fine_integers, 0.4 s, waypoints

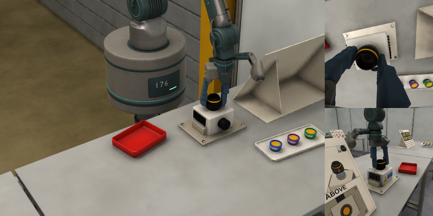R 495 36 109, 1 -1 -100, 42 91 0, 55. Base. Camera 1738 -910 1082, -73 42 -54, 50 86 -1
49503,3558,10943,6672,30606,-50,5466,0,0,0

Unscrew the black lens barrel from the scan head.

48579,3915,11031,2502,31348,18,4541,7,16,0
